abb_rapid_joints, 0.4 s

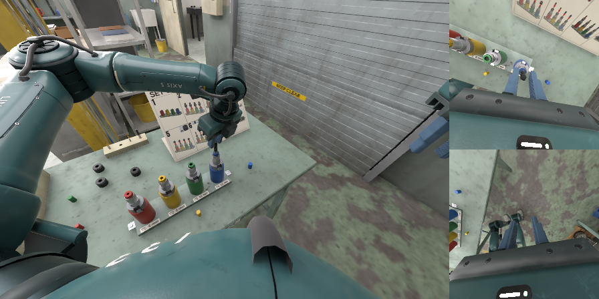R joints 112 67 -88 109 -74 108 -129, 394 -323 1104, 0 -1 -100, -12 -99 1, 31. L joints 101 28 -99 106 -94 95 -48, 451 120 983, 16 24 -96, 82 -57 0, 22. Torso joints 387. Base. Head 12 46. Camera 108 17 1316, 68 14 -72, 21 -98 0
T_ROB_R: MoveAbsJ [111.9,67.2,-87.9,109.1,-74.3,108.3,-128.6], vmax, fine, tool0;
T_ROB_R: g_MoveTo 30.7;
T_ROB_L: MoveAbsJ [100.7,27.9,-98.8,105.6,-94.2,95.2,-47.8], vmax, fine, tool0;
T_ROB_L: g_MoveTo 21.5;
Set_torso [386.6];
Set_base [0.0,0.0,0.0];
Set_head [11.9,45.9];

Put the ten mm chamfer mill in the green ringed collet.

T_ROB_R: MoveAbsJ [111.9,67.1,-87.9,109.1,-74.2,108.3,-128.5], vmax, fine, tool0;
T_ROB_L: MoveAbsJ [104.1,36.5,-96.7,111.9,-92.1,97.6,-53.0], vmax, fine, tool0;
T_ROB_L: g_MoveTo 25.5;
Set_head [11.8,45.8];
